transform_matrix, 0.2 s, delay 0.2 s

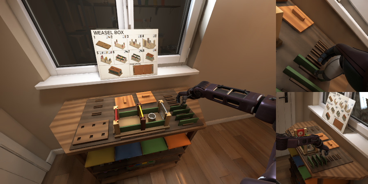R 533 -391 75, 0 0 -100, 100 -2 0, 22, tips 12 22 105, 20 57 106, 6 57 106, -8 34 55, -18 33 50. Base. Head -12 36. Camera 136 -22 510, 79 -17 -59, -21 -98 0
matrix: 0.021 1.000 -0.001 0.533 1.000 -0.021 0.000 -0.391 0.000 -0.001 -1.000 0.075; gripper: 0.022; thumb: 0.012 0.022 0.105; index: 0.020 0.057 0.106; middle: 0.006 0.057 0.106; ring: -0.008 0.034 0.055; little: -0.018 0.033 0.050
base: 0.000 0.000 0.000
head: -0.214 0.630

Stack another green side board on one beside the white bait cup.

matrix: 0.022 1.000 -0.001 0.532 1.000 -0.022 0.000 -0.390 0.000 -0.001 -1.000 0.051
